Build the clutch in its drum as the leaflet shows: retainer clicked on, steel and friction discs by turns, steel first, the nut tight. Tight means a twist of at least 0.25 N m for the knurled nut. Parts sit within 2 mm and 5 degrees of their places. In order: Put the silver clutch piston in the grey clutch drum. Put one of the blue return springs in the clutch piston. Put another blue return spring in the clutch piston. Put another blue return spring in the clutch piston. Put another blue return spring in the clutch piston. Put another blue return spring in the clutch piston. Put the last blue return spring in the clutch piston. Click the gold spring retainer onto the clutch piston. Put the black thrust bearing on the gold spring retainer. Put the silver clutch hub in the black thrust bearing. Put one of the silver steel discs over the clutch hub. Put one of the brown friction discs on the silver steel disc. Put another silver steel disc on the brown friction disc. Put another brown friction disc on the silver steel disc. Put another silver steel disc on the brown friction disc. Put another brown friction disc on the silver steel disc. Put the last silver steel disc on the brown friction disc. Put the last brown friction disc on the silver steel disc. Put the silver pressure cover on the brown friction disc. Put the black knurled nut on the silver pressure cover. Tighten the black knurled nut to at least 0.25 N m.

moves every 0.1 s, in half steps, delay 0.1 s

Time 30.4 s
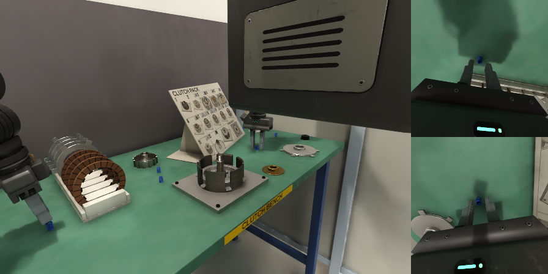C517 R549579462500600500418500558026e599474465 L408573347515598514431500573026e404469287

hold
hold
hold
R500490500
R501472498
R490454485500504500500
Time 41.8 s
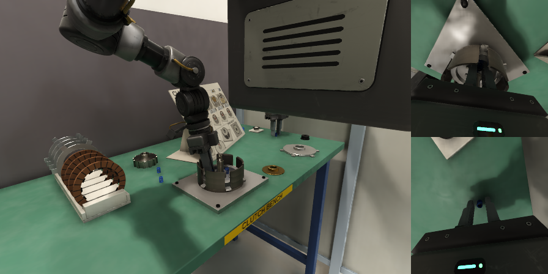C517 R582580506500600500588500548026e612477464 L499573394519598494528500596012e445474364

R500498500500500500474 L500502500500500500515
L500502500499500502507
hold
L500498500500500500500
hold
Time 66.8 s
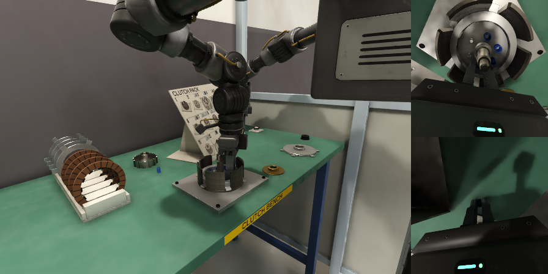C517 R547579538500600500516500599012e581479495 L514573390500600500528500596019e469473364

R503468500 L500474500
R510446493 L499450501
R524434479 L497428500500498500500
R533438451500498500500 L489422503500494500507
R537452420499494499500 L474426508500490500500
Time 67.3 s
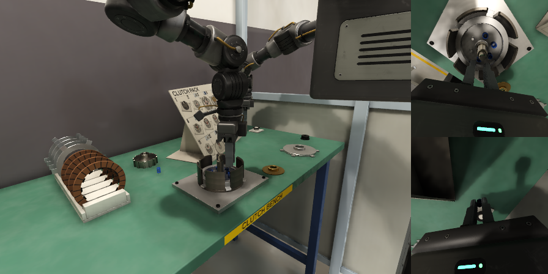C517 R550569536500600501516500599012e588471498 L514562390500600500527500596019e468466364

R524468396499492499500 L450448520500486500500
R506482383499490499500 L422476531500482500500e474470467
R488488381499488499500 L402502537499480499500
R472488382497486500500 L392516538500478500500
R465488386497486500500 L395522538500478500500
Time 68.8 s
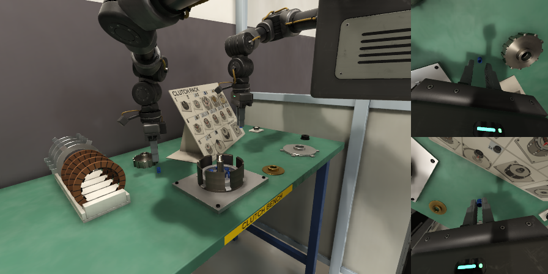C517 R530553454500600500479499598012e572459492 L454570415501600500477500597026e465471361

R451476392500480500500 L500516500
R451478392499480501500e405468425 L500502500
R451482392499478499500e408468419
R449482393499476499500e415472415
R449484390500474500500
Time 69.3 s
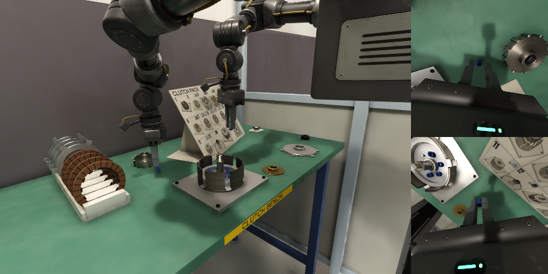C517 R517547426500600500461500592012e547452475 L454573415500600500477500597026e467474362

R452490390499472501500
R455494390499468501500
R458506390499466501500
R462520395500468500500
R467542409500476500500
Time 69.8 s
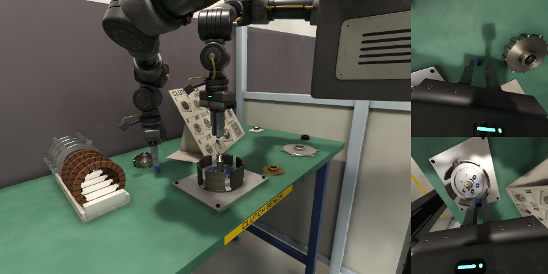C517 R505547399500600500438500578012e529451451 L454573415500600500477500597026e467474362

R477562433
R485574462500496503500
R495574486
R499562499
R501548501
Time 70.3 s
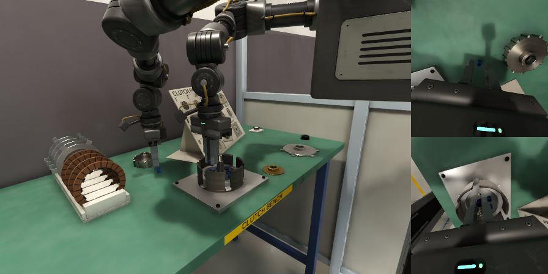C517 R501563386500600500431500573012e521463435 L454573415500600500477500597026e467474362

R501532501
R500516500
R500506500
R500502500
hold
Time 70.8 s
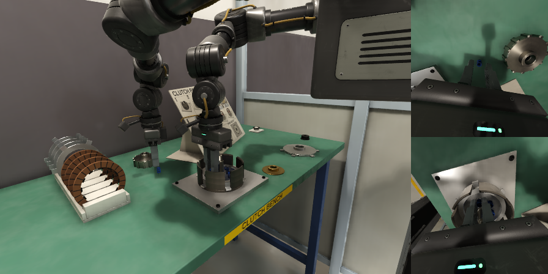C517 R500569386500600500431500573012e521469435 L454573415500600500477500597026e467474362

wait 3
R504510501
R506520503
R506522503
R503518503
hold
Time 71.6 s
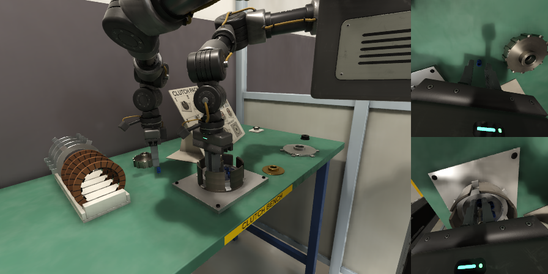C517 R501572387500600500431500573012e521471435 L454573415500600500477500597026e467474362

R500504500
hold
hold
L511514503
L518526505
L515532504
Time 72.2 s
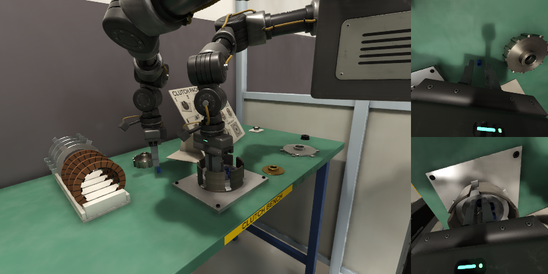C517 R501573387500600500431500573012e521472435 L454574415500600500477500597026e467474362

L506528503
L503518500
L501506499500498500500
L500500500
hold
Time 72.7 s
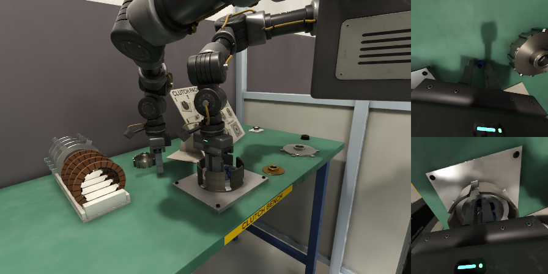C517 R501573387500600500431500573012e521472435 L457579416500600500476500597026e469479363

hold
R500500500500500500514 L500500500500500500474
R500500500500500500507
hold
hold
hold
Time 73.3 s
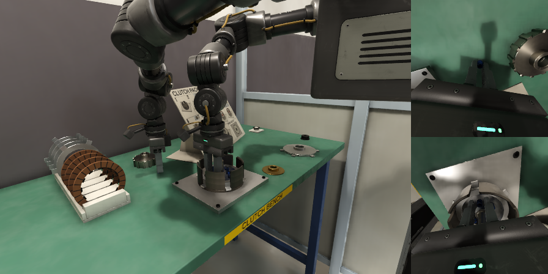C517 R501573387500600500431500573019e521472435 L456580416500600500476500597012e469479363

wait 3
R500498500
R500484500
R500466500
R500442500
R504426501499504499529 L501496501
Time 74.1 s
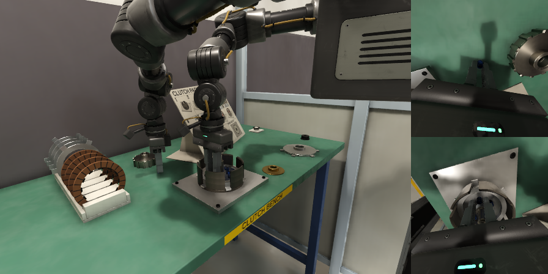C517 R501569387499600500431499573019e521470435 L456580416500600500476500597012e469479363

R514416509499510499500 L503482500500504500500
R528420520500518500500 L506466497500508500500
R548444535500526500500 L514454486500518500500
R566474545501532499500e525474551 L525450471500528500500
R578504552501534499500e526484553 L539448454500536500500
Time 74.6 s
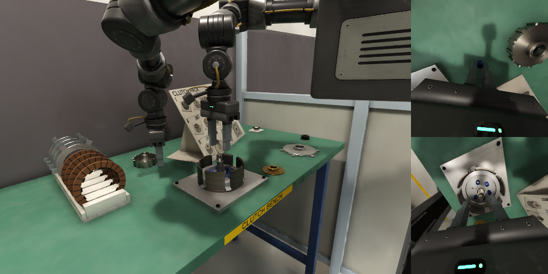C517 R508551392499600500443500582048e524457443 L458572414500600500485500599012e466474361

R583524551501536499500e526504556 L550450440499538499500
R588536545499538499500e526526550 L559456429499540499500
R593540541499538499500 L565462429499540499500e472450457
R594540540500538500500 L565470435499540499500
R594538537501536499500 L563474442499540499500
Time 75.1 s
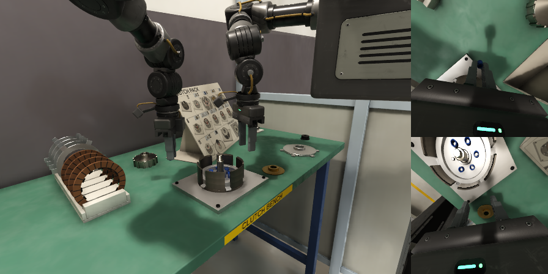C517 R530558404500600500472500596048e531459456 L472561398500600501519500598012e457460349

R590536535501536499500 L562480449499540499500
R580534531499536499500 L557480456499538499500
R561540519500528500500 L553486463499538499500
R541548511500518500500 L551490470500540500500
R518546505501508499500 L548492478500540500500
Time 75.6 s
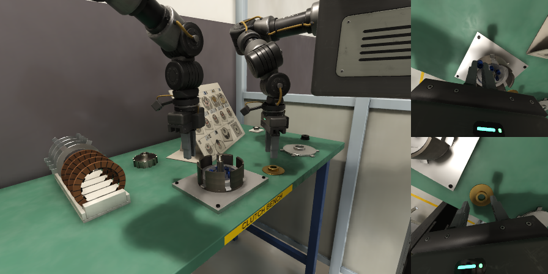C517 R550568411500600500501500600048e537472465 L487556387500600500551500586012e455454346

R504536501 L544492482500540500500e515486519
R500520500500500500500 L540494486499540499500e518486521
L538496491499538499500
L535498493500538500500
R500500500 L533500496500540500500
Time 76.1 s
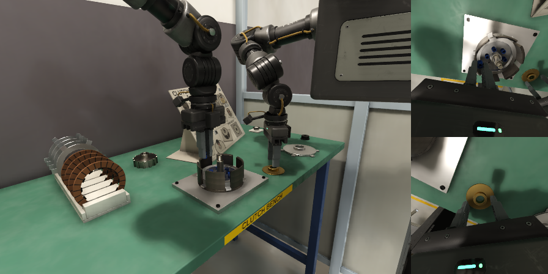C517 R551574411500600500503500600048e538480465 L497555383500600500578500563012e458451350

L531502500500540500500
L528502503500538500500
L527506502500538500500
L523510503500536500500
L524526505500526500500
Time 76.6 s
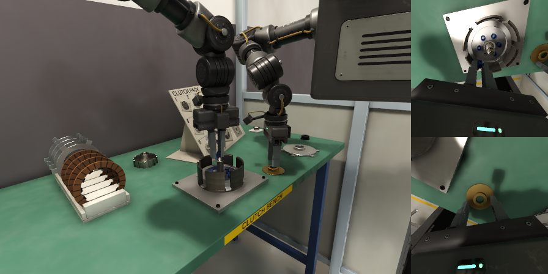C517 R551574411500600500503500600048e538480465 L505556383500600500595500533012e462452355

L521542505500514500500
L514546503
L504536501
L500520500
L501510499
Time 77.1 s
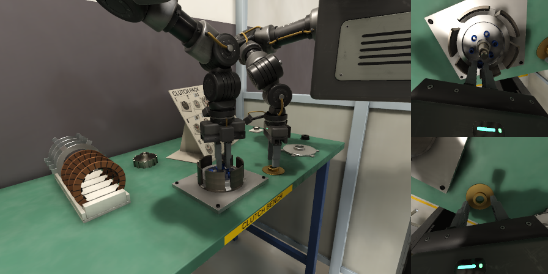C517 R551574411500600500503500600048e538480465 L508565384500600500597500524012e465460360

hold
R500500500
hold
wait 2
L500512500
L501522501
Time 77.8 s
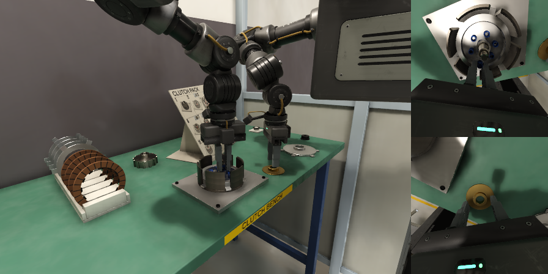C517 R551574411500600500503500600048e538480465 L508565384500600500597500524012e465461360

L501528501
L501526501e504516507
L500524500
L500520500
L500512500
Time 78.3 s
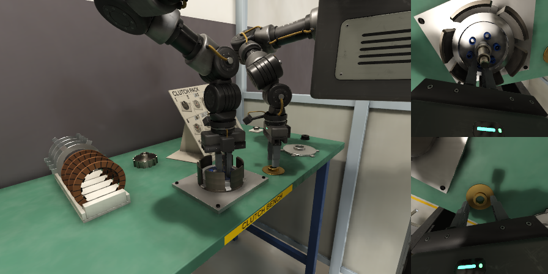C517 R551574411500600500503500600048e538480465 L509571384500600500597500524012e465465361

hold
hold
L500508497
hold
L500506497
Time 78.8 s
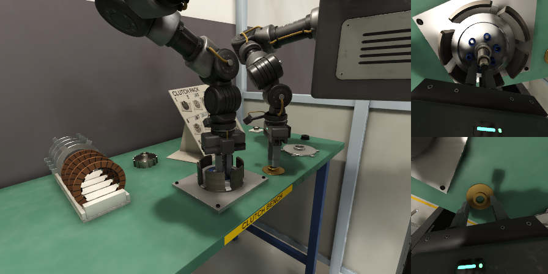C517 R551574411500600500503500600048e539480465 L508572385500600500597500524012e465466361

hold
L501504499
hold
L501504496
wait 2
L500504494
L499504496
hold
L497504497
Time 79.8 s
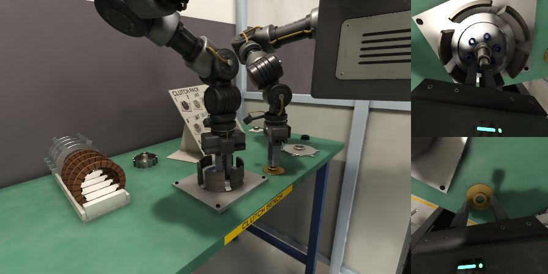C517 R551574411500600500503500600048e538480465 L508572385500600500597500524012e465466361

hold
L497506500
hold
L499504501
L500504503
hold
L501504501
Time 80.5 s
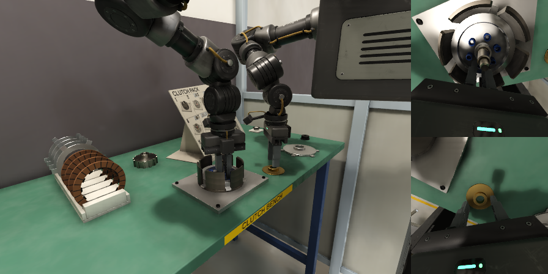C517 R551574411500600500503500600048e538480465 L508572385500600500597500524012e466466361

L504504501
hold
L506504500
L504504496
hold
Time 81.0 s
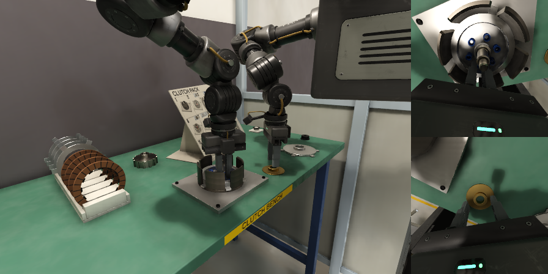C517 R551574411500600500503500600048e538480465 L509572385499600500597501524012e466466362

hold
L502504493
L500504492
hold
L499502499
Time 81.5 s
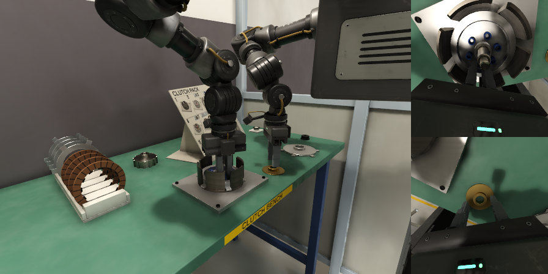C517 R551574411500600500503500600048e538480465 L509573384500600500597500524012e465467361

L500502500
L500502500
L500502500
L500504500
L500506500
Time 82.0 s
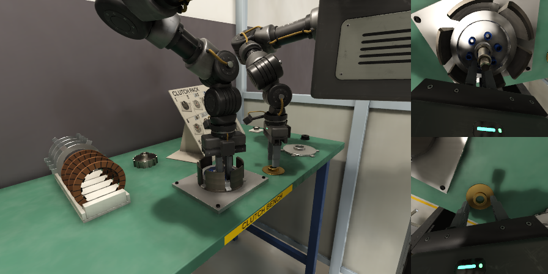C517 R551574411500600500503500600048e538480465 L509573384500600500597500524012e465467361

L500506500
L500506500
L500508500
hold
L500506500
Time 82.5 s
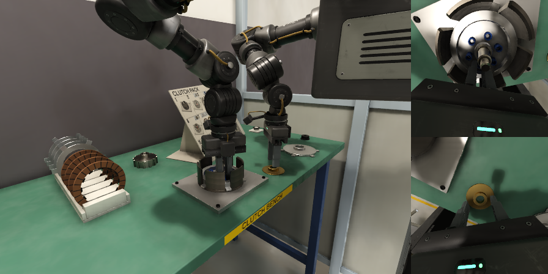C517 R551574411500600500503500600048e538480465 L509574384500600500597500524012e465468361

L500504500
L500504500501500499500
hold
L500500500500500500500
hold
hold
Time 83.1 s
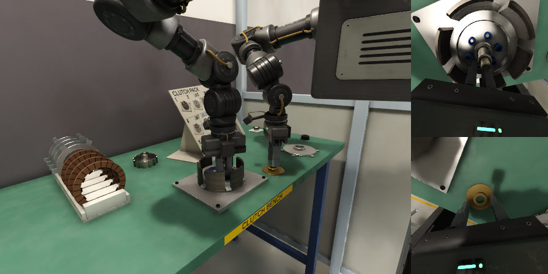C517 R551574411500600500503500600048e538480465 L509574384500600501597500524012e465468360

hold
hold
R503514500 L500500500500500500514
R506528500 L500500500500500500507
R507532502
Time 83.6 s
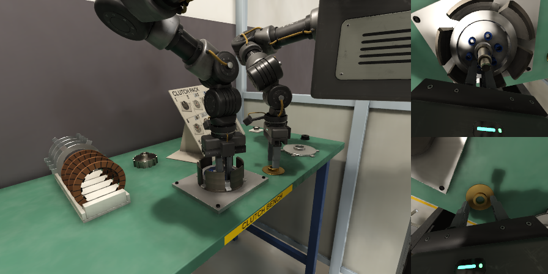C517 R551576411500600500503500600048e539481466 L509574384500600500597500524014e465468361

R504526501
R501516501
hold
R500502500
R500502500500500500460
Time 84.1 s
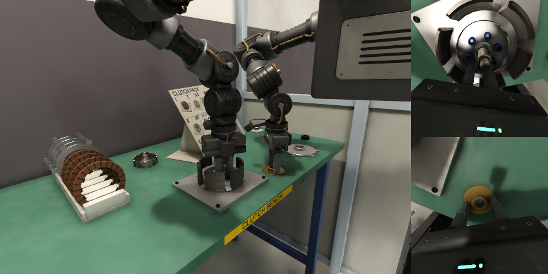C517 R552580412500600500503500600048e541486466 L509574384500600500597500524019e465468361

R500502500500500500460
R500502500500500500460
R500502500500500500460
R500502500500500500467
hold
L500490500
L500474500
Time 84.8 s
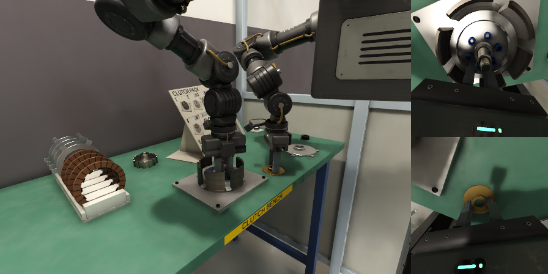C517 R552580412500600500503500600033e541486466 L509574384500600500597500524019e465468361

L499452499500498500500
L497430497500496500500
L486426486499486501500
L469440463499474501500
R500494500 L450462437499468499500
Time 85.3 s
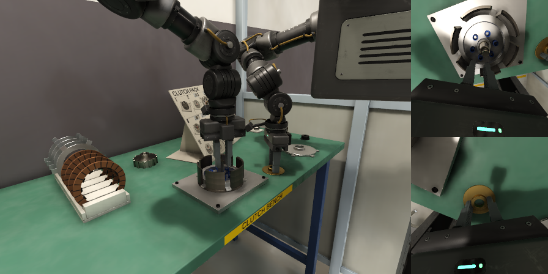C517 R552580412500600500503500600033e541486466 L508561383500600501596500528019e464457358

R497476500 L435480421499468499500e446478410
R482452498500504500500 L426494413499468499500e444486396
R460432494500508500500 L426500410500470500500e447494387
R442424492500512500500 L425504408500472500500e451500378
R428424486500514500500 L427506407500474500500e458506368
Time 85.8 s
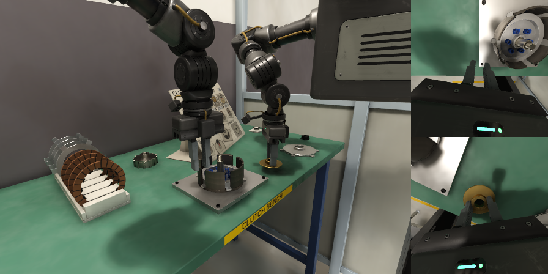C517 R548572411500600500506500600033e538477466 L492555364500600500585500553019e450451335

R420432478500520500500 L429506410500472500500e465522358
R414442469500524500500 L431502414499470501500e477524361
R413454459500526500500 L442500426499474501500e489508385
R415462449500526500500 L460498450499480501500e497496425
R416472445500526500500 L481498474500488500500
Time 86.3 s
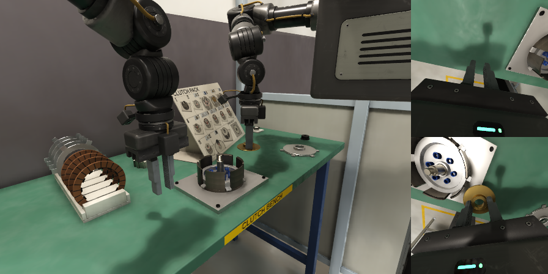C517 R528556405500600500523500597033e532459459 L474556342500600500569500572019e443454301

R415484443499526501500 L493500490
R423504452500520503500 L499500499
R441524465501512501500
R466534480
R489534491
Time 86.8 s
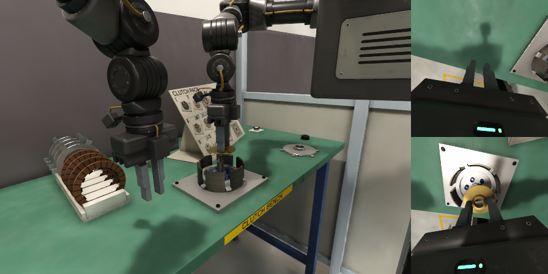C517 R508554392500600500541499591033e524459444 L471556338500600500565500576019e443454295

R500526500499500501500
R503514503
hold
R500500500
R501500499
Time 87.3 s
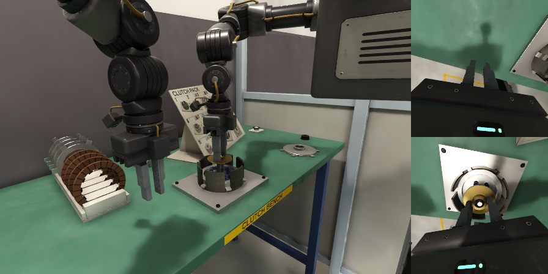C517 R507560392500600500542500591033e524463443 L471556338500600500565500576019e443454295

hold
hold
hold
R503506500
R504516501
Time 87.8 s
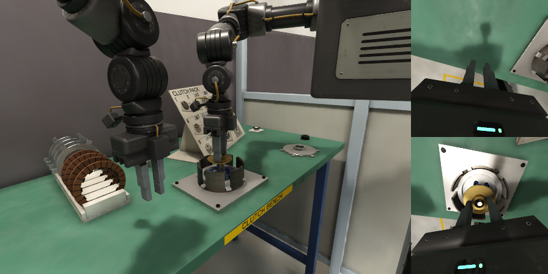C517 R507560391500600500542500591033e523463443 L471556338500600500565500576019e443454296

R503520500
R503520500
R501520499
R501520499
R501520499
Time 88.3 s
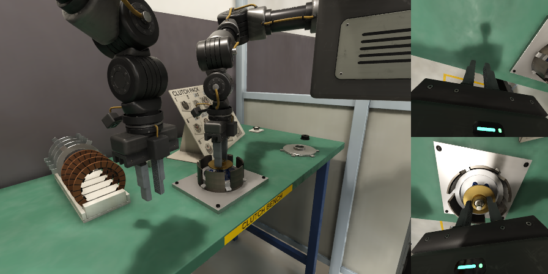C517 R507565391500600500542500591033e523467443 L471556338500600500565500576019e443454296

R501518499
R501514499
R501512499
R503512500
R503512500e499506496
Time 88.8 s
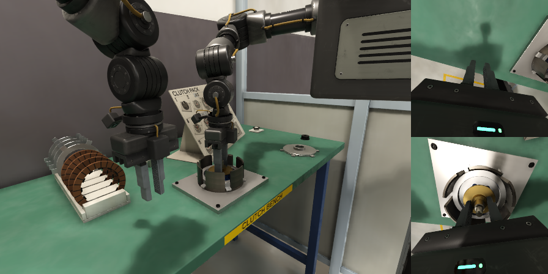C517 R507569391500600500542500591033e523471442 L471556338500600500565500576019e443454296

R503512500e499506496
Re499506496
hold
hold
R503506500
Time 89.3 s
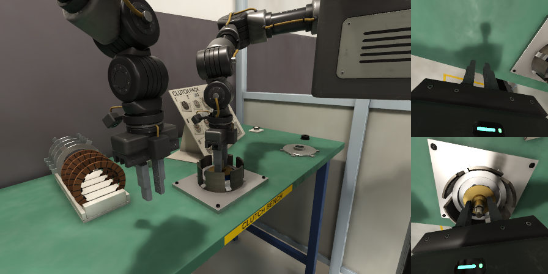C517 R507569392500600500542500591033e523470442 L471556338500600500565500576019e443454296

R503502500
R503498500
R501494499
hold
hold
hold
